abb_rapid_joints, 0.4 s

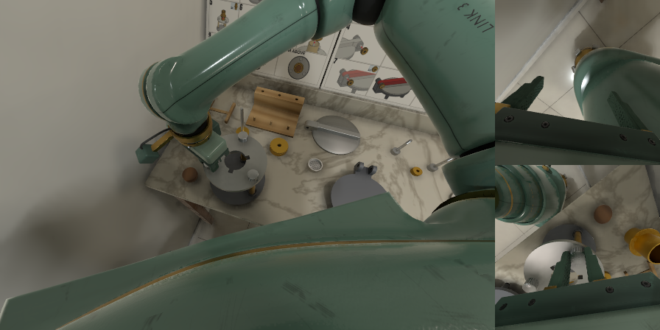R joints 104 7 -105 112 118 -89 5, 340 21 962, 1 -2 -100, 82 58 -1, 24. L joints -14 14 -27 63 15 -45 39, 118 235 468, 0 0 -100, 0 -100 0, 110. Torso joints 336. Base. Head -15 64. Camera 126 -16 1351, 42 -11 -90, -26 -97 0
T_ROB_R: MoveAbsJ [104.5,6.9,-105.3,111.6,118.0,-89.4,4.5], vmax, fine, tool0;
T_ROB_R: g_MoveTo 24.3;
T_ROB_L: MoveAbsJ [-13.8,14.1,-27.2,63.2,15.4,-44.7,39.0], vmax, fine, tool0;
T_ROB_L: g_MoveTo 110.0;
Set_torso [335.9];
Set_base [0.0,0.0,0.0];
Set_head [-14.9,63.9];

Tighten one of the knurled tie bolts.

T_ROB_R: MoveAbsJ [105.5,6.5,-106.3,111.5,118.2,-88.0,10.9], vmax, fine, tool0;
T_ROB_R: g_MoveTo 20.6;
Set_base [0.2,0.0,0.0];
Set_head [-14.9,63.8];
